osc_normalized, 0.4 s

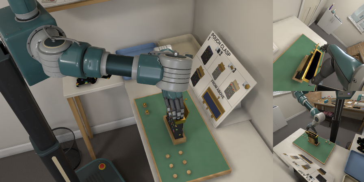R 431 -276 217, 0 0 -100, -36 -93 0, 96, tips 15 -21 119, 21 114 119, 4 114 121, -12 115 117, -28 112 97. Base. Camera -58 -823 1066, 34 61 -72, 82 -57 -9

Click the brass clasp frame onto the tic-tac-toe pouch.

[-0.001, 0.003, -0.026, 0.000, 0.000, 0.000, -1.00, -0.003, 0.109, 0.032, 0.000, -0.047, 0.018, 0.000, -0.028, 0.014, 0.000, 0.000, 0.000, 0.000, 0.000, 0.000, 0.000, 0.000, 0.000]
